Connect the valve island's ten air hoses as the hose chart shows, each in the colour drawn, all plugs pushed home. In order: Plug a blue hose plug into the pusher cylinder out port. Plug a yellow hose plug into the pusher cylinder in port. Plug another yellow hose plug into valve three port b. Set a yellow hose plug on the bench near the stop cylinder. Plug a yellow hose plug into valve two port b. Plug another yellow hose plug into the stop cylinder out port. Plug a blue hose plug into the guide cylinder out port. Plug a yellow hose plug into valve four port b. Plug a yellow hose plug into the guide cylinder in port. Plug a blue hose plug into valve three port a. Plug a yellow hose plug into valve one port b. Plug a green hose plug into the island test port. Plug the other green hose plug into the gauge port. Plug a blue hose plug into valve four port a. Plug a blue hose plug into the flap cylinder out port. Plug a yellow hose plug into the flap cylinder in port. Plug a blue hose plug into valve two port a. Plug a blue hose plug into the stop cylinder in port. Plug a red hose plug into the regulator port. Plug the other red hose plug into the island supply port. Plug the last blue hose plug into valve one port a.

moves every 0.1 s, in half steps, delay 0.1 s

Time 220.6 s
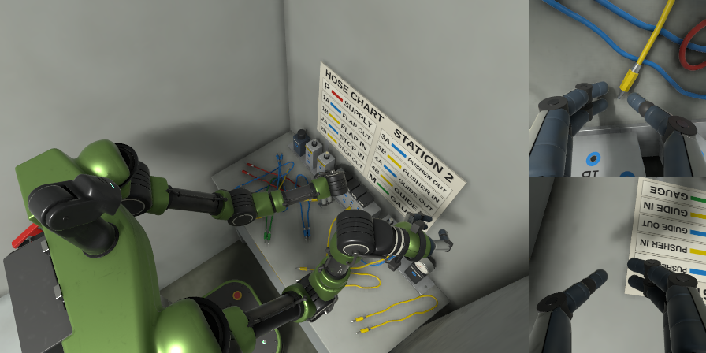C558 R575693327568557545435521573024t500479645i512520647m488520647e505748302 L522815413495600498461500592023t500521646i512481647m488481647e448752375

L498470500
L498484500
hold
hold
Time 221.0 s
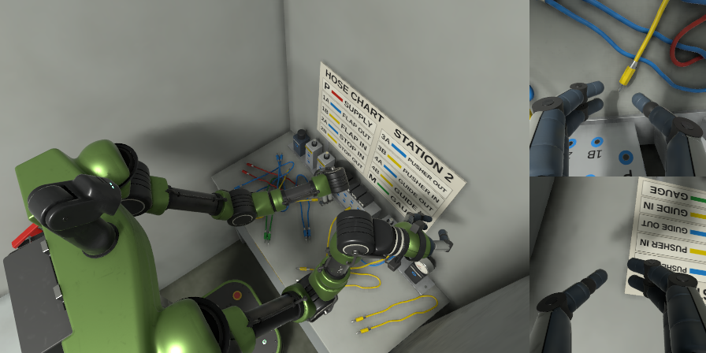C558 R574693327569557545435521573024t500479645i512520647m488520647e505748302 L523809413495600498461500592033t500526646i512475647m488475647e448752375

hold
Lt500502500i500498500m500497500
Lt500514503i500486503m500486503
Lt500530504i500468504m500473503
Lt500540500i500462501m500460500
